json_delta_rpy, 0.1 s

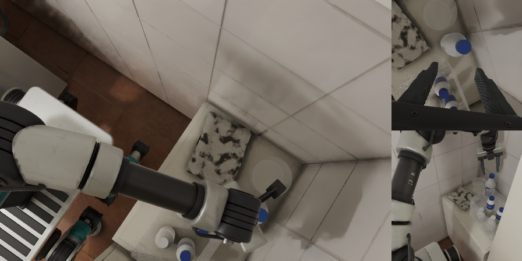R 307 -620 283, 0 -24 -97, -50 -84 21, 70. Camera 325 -462 1094, 11 6 -99, 55 -83 1

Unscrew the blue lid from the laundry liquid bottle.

{"arm": {"position": {"x": 1.5, "y": -3.4, "z": 1.5}, "rotation": {"roll": 1.2, "pitch": -2.3, "yaw": -1.5}}}
